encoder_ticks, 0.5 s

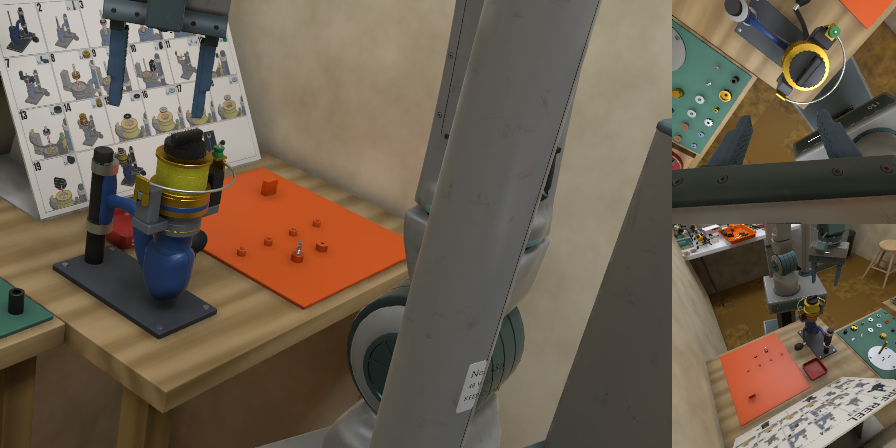R joints -22 -4 -8 112 0 72 45, 405 90 262, -1 0 -100, -50 -86 0, 67. Torso joints 380. Camera -370 492 564, 69 -59 -42, -56 -80 19
1795,2008,1962,3325,2046,2863,2560,67,380

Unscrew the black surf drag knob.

1841,2031,1925,3338,2040,2826,2645,63,380
